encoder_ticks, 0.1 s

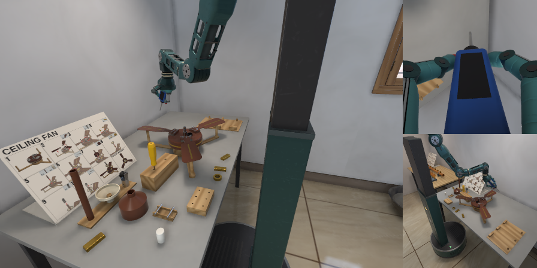R joints 35 25 83 2 -104 11, 520 -317 1013, 51 -47 -72, 49 -54 69, 39, tips 0 -27 152, 28 16 153, -21 12 156. Torso joints 842. Base. Camera -65 596 1249, 34 -85 -41, -93 -36 -3
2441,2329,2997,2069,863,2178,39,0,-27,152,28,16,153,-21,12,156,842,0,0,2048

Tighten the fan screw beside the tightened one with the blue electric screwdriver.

2460,2329,2996,2141,865,2349,25,0,-3,140,-6,-3,133,-9,5,152,842,0,0,2048
